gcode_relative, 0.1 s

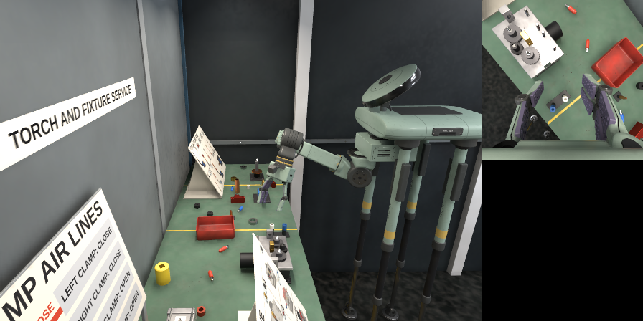R 676 351 169, 31 26 -92, 78 -62 8, 67. Base. Camera 784 1392 730, 0 -94 -35, -100 0 -1

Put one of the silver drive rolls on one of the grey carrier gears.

G91 G1 X2.3 Y-24.0 Z3.3 A0.5 B-0.1 C-3.2 S67.0
